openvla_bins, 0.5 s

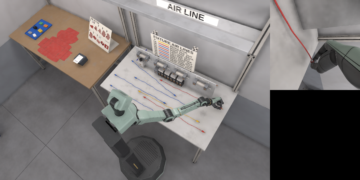R 814 164 1943, 67 67 32, 58 -75 33, 0, tips 20 44 148, 22 69 150, 8 54 75, -14 51 67. Base. Camera 1925, -15 -49 -86

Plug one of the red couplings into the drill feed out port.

117 140 93 127 124 124 0 128 129 128 128 127 127 128 128 128 128 128 128 128 128 128
